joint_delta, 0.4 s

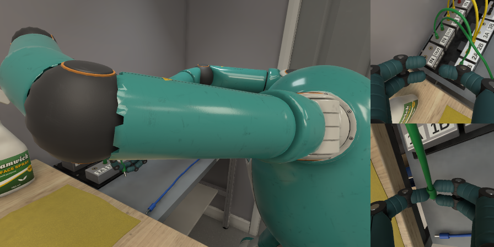R joints 113 17 -83 82 -105 66 25, 496 183 914, 32 25 -91, -30 -89 -35, 6, tips 0 -12 129, 12 10 130, -12 12 131. L joints 98 77 -63 85 -66 57 -134, 638 218 1095, 45 -56 -70, -89 -38 -26, 16, tips 0 17 130, 12 -16 131, -12 -16 131. Torso joints 441. Base. Camera 110 614 1262, 37 -87 -33, -91 -40 3

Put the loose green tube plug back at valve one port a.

R491554495559484510550494t500515490i500487492m500485490 L518434502466490513489501t500500500i500500500m500500500 B505499539
